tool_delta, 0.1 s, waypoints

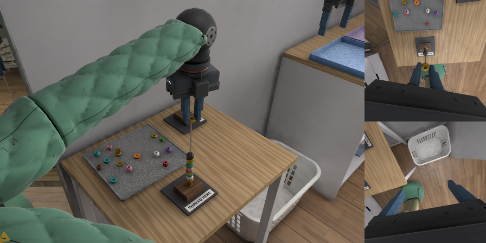R 481 349 972, 0 100 0, 80 0 60, 110. L 27 436 606, 0 100 -1, 91 0 42, 20. Base. Camera 712, 1 60 80, 100 -1 0

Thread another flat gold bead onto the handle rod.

R500500500500500500500 L501500506500501500497 B500500500
